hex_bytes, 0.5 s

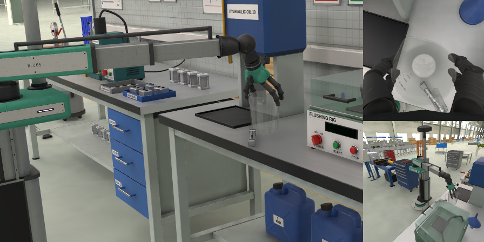R 288 483 2201, 30 90 32, 74 0 -67, 104, tips 18 -61 147, 18 59 147, -18 64 147, -18 -63 147. Camera 610, -2 24 97, 100 7 0

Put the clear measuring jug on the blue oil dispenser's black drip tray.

8858036FB80080080052080088580D8007587FF80077180B8008AA804
